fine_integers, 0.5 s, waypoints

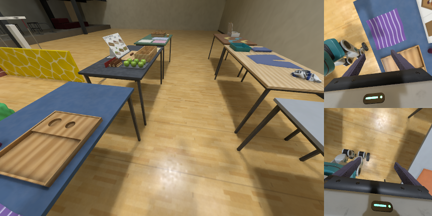R 285 -390 361, 0 0 -100, 0 -100 0, 128. L 164 476 298, -23 7 -97, 34 94 -1, 98. Base. Camera 154 6 513, 75 5 -66, 7 -100 0
28549,-39039,36052,-31407,3,8,12800,16450,47636,29788,-5093,-28572,-417,9800,0,0,0

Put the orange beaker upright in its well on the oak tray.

28558,-39050,36047,-31416,3,1,12800,6957,58121,25590,-7276,-26782,-1315,9800,-19,2,0
